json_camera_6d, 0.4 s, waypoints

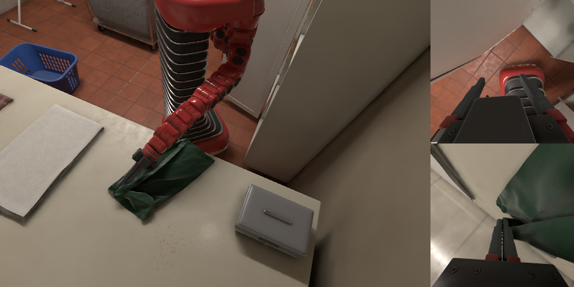R -332 146 813, -67 74 -2, 69 63 37, 2. L 206 -650 1679, -12 52 84, 38 81 -45, 80. Camera 1750, 12 -52 -84
{"right": {"position": [-0.332, 0.146, 0.813], "rotation": [-0.282, -0.232, 0.931, 0.686, 0.629, 0.365], "gripper": 0.002}, "left": {"position": [0.206, -0.650, 1.679], "rotation": [0.917, -0.265, 0.296, 0.379, 0.811, -0.446], "gripper": 0.080}}

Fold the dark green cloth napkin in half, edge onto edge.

{"right": {"position": [-0.350, 0.150, 0.832], "rotation": [-0.207, -0.186, 0.960, 0.695, 0.663, 0.278], "gripper": 0.003}, "left": {"position": [0.207, -0.650, 1.679], "rotation": [0.917, -0.265, 0.297, 0.379, 0.810, -0.447], "gripper": 0.080}}
